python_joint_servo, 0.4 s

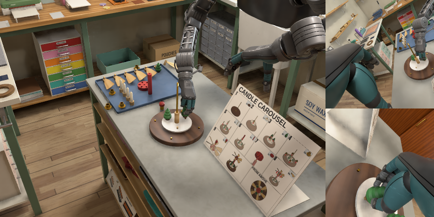R joints 7 35 -53 106 36 -40 -31, 363 -47 87, 20 1 -98, 25 97 6, 21, tips 15 28 124, 23 63 125, 6 65 125, -10 43 56. L joints 43 103 -48 120 137 -53 -62, 400 344 461, 7 -16 -98, -40 90 -18, 96, tips 15 12 123, 21 -106 124, 4 -106 125, -13 -107 122. Torso joints 685. Base. Camera 1013 968 956, -38 -72 -58, -88 47 -1
right.servo_j([0.116, 0.619, -0.918, 1.850, 0.635, -0.705, -0.550])
right.gripper.move(0.021)
right.move_thumb(0.015, 0.028, 0.124)
right.move_index(0.023, 0.063, 0.125)
right.move_middle(0.006, 0.065, 0.125)
right.move_ring(-0.010, 0.043, 0.056)
left.servo_j([0.752, 1.794, -0.829, 2.099, 2.392, -0.922, -1.086])
left.gripper.move(0.096)
left.move_thumb(0.015, 0.012, 0.123)
left.move_index(0.021, -0.106, 0.124)
left.move_middle(0.004, -0.106, 0.125)
left.move_ring(-0.013, -0.107, 0.122)
torso.move(0.685)
base.move(0.000, 0.000, 0.000)

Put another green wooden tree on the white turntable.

right.servo_j([0.110, 0.613, -0.927, 1.825, 0.633, -0.681, -0.560])
right.gripper.move(0.007)
right.move_thumb(0.015, 0.039, 0.121)
right.move_index(0.023, 0.060, 0.124)
right.move_middle(0.006, 0.058, 0.123)
